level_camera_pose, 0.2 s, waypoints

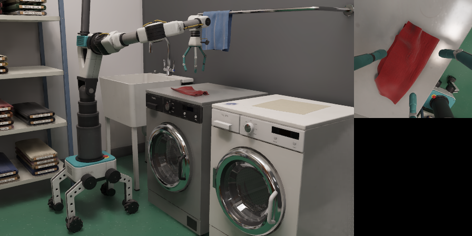R 111 238 2316, 0 100 0, -85 0 -52, 109, tips 0 -61 200, 53 30 200, -53 30 200. Base. Camera 1242, 0 23 97, 100 0 0
R528559829500600500415500448109t500500500i500500500m500500500 B500500500

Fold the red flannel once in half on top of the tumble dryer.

R529565829500600500400500494109
